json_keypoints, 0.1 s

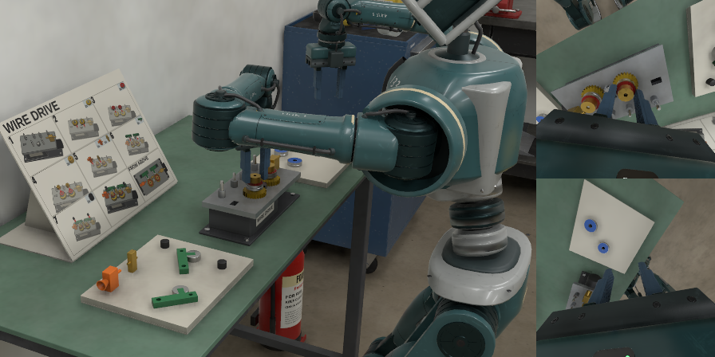R 387 -332 186, 0 0 -100, -77 -64 0, 45. L 418 14 100, 1 0 -100, 58 81 1, 32. Base. Camera -234 1415 791, 37 -83 -41, -91 -42 3
{"right": {"points": [386.9, -332.3, 306.3, 411.6, -311.1, 186.3, 361.9, -352.4, 186.2]}, "left": {"points": [416.7, 14.5, 220.3, 432.9, 35.2, 100.4, 402.8, -6.5, 100.2]}, "base": [0.0, 0.0, 0.000]}

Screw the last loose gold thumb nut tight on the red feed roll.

{"right": {"points": [386.9, -332.3, 306.2, 411.5, -311.2, 186.3, 361.9, -352.4, 186.1]}, "left": {"points": [416.8, 13.8, 220.3, 422.1, 39.7, 100.4, 413.8, -11.1, 100.1]}}
